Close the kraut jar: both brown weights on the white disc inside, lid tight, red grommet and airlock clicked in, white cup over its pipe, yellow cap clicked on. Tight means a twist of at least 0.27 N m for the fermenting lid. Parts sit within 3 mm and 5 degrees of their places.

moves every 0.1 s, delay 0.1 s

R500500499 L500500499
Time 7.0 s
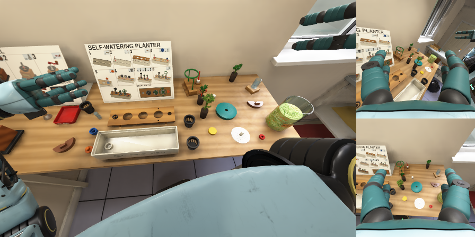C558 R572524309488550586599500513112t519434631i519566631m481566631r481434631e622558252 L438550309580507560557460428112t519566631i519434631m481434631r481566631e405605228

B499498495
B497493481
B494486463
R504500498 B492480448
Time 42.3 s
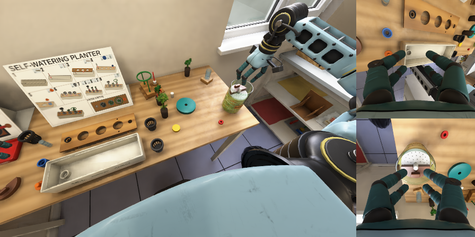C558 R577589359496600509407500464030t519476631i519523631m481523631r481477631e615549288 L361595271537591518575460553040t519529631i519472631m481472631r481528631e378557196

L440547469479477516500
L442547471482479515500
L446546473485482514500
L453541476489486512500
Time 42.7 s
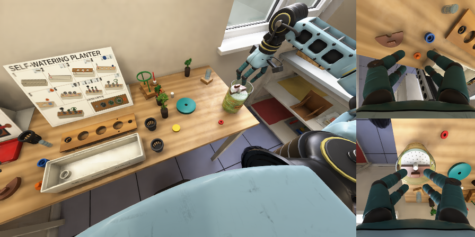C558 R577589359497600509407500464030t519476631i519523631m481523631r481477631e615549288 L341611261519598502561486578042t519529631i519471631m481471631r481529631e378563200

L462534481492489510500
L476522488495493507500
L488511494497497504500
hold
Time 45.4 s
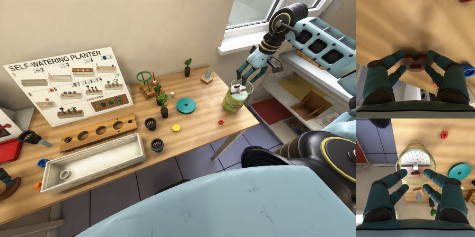C558 R577589359497600509407500464030t519476631i519523631m481523631r481477631e615549288 L331632255508599494553500585042t519529631i519471631m481471631r481529631e379570203

L501499499t500494500i500506500m500506500r500494500
Lt500488500i500512500m500512500r500488500
Lt500488500i500512500m500512500r500488500
Lt500496500i500503500m500503500r500497500
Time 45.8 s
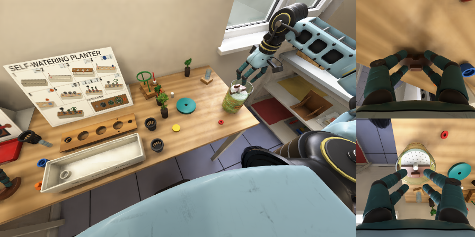C558 R577589359497600509407500464030t519476631i519523631m481523631r481477631e615549288 L331632255508599494553500585023t519520631i519480631m481480632r481521632e379570203

Lt500496498i500509496m500510496r500490496
Lt500489495i500520491m500522490r500477490
Lt500481491i500531483m500533482r500466482
Lt500483492i500526485m500534481r500465481
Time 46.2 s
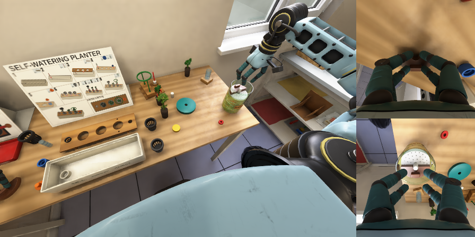C558 R577589359497600509407500464030t519476631i519523631m481523631r481477631e615549288 L331632255508599494553500585000t519509627i519497625m481481631r481519631e379570203

Lt500490495i500515491r500466481
hold
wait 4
Lt500514504i500487505
hold
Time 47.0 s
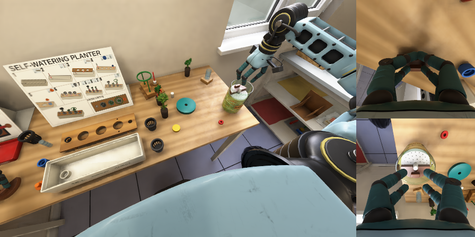C558 R577589359497600509407500464030t519476631i519523631m481523631r481477631e615549288 L331632255508599494553500585000t519509627i519498624m481481631r481519631e379570203

Li500487505
Li500487504
Lt500502501i500490503
hold
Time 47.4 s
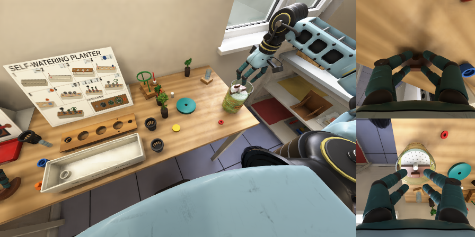C558 R577589359497600509407500464030t519476631i519523631m481523631r481477631e615549288 L331632255508599494553500585023t519522630i519483630m481481631r481519631e379570203

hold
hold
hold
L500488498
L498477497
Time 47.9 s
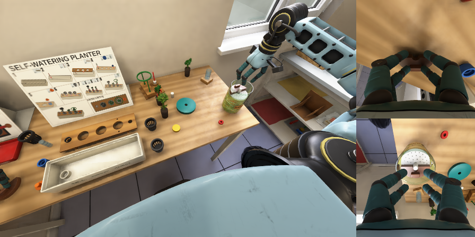C558 R577589359497600509407500464030t519476631i519523631m481523631r481477631e615549288 L331632255508599494553500585028t519523631i519478631m481481631r481519631e379569203

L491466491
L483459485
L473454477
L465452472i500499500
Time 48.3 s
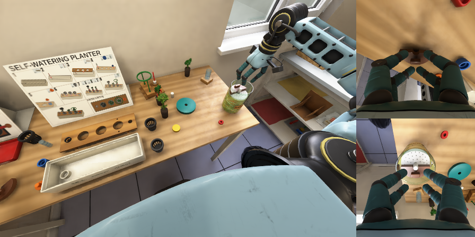C558 R577589359497600509407500464030t519476631i519523631m481523631r481477631e615549288 L327621252508599494553500585028t519523631i519478631m481495625r481505625e378565203

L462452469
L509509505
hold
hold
